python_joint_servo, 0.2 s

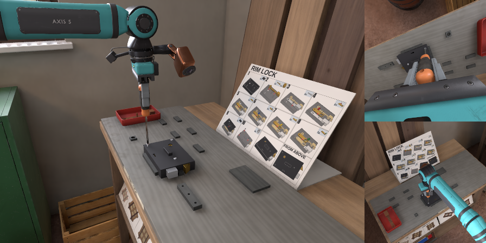R joints -3 0 92 0 87 9, 663 35 209, 1 0 -100, 10 99 0, 33. Camera 464 -708 478, 37 84 -41, 92 -40 0
arm.servo_j([-0.058, 0.007, 1.608, -0.001, 1.518, 0.159])
arm.gripper.move(0.033)

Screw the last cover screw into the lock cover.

arm.servo_j([-0.060, 0.009, 1.610, 0.000, 1.520, 0.580])
arm.gripper.move(0.023)
